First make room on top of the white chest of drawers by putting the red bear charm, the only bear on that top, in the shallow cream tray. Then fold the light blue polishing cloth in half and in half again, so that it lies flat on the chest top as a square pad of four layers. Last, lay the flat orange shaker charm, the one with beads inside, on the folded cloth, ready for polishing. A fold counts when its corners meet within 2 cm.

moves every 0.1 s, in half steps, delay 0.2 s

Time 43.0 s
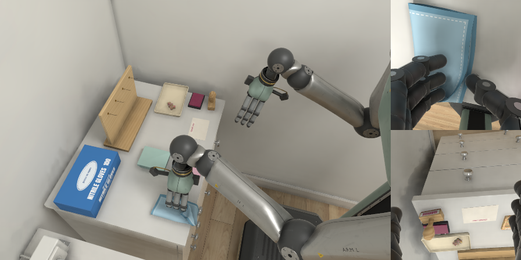C553 R554693426475597506475500403126t500425645i523574647m500574647r477574647e647673394 L496717344495598480523520595025t500522645i523479647m500479647r477479647e567662298

L509500496510500497500t500499500i500501500m500501500r500501500
L515504494521500494500i500502500m500502500r500502500
L520504493522500496500t500498500i500501500m500501500r500501500
L520502493519500496500i500501500m500501500r500501500
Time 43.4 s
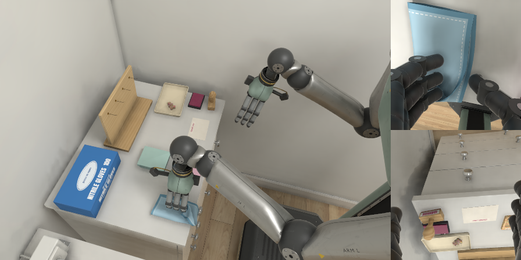C553 R554694426475597506475500403126t500425645i523574647m500574647r477574647e647673394 L497717344496599483523517596029t500524645i523477647m500477647r477477647e569663297

L521500494516500495500t500498500i500503500m500503500r500503500
L523500498513500498500i500501500m500501500r500501500
L526500501510500500500i500501500m500501500r500501500
L525498504509500498500t500498500i500502500m500502500r500502500
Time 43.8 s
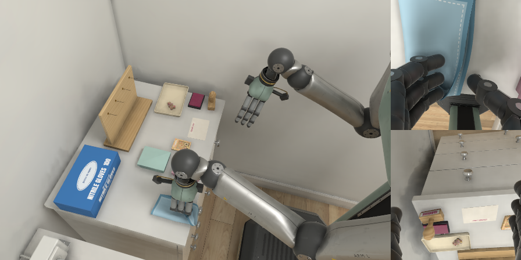C553 R554693425475597506475500403126t500425645i523574647m500574647r477574647e647673394 L501718343500600499523501597025t500522645i523479647m500479647r477479647e578667298

L523494508506500498500t500499500i500501500m500501500r500501500
L523492510506500498500t500499500i500501500
L517482510i500501500m500501500r500501500
L515472506m500501500
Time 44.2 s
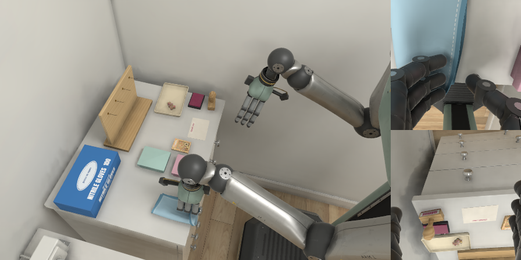C553 R554693425475597506475500403126t500425645i523574647m500574647r477574647e647673394 L506718344501600505523495597022t500521645i523481647m500481647r477481647e584669299

L511466502t500499500
L510468500i500501500
L507480500i500501500m500501500r500501500
hold
